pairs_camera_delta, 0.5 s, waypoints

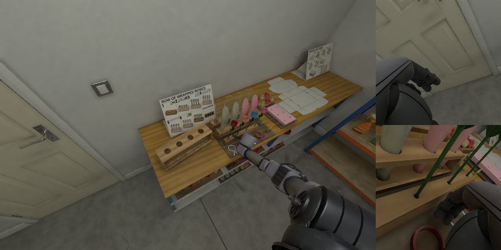R 394 125 1048, -3 57 82, 60 -64 47, 67, tips 15 6 125, 24 88 125, 5 88 125, -11 40 66, -27 37 60. L -475 528 464, 0 62 79, 74 53 -41, 96, tips 15 12 123, 26 -105 124, 5 -106 125, -16 -106 122, -40 -102 103. Base. Head -48 52. Camera 944, 0 -62 -79

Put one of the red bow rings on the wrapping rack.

R: position x=+0 y=+7 z=+9 rotation rx=+0.0 ry=+0.1 rz=-0.1 grip=+1 thumb thumb_x=+0 thumb_y=+0 thumb_z=+0 index index_x=+0 index_y=+0 index_z=+0 middle middle_x=+0 middle_y=+1 middle_z=+0 ring ring_x=+0 ring_y=+0 ring_z=+0 little little_x=+0 little_y=+0 little_z=+0 | base forward=+0 left=+0 turn_left=+0.0
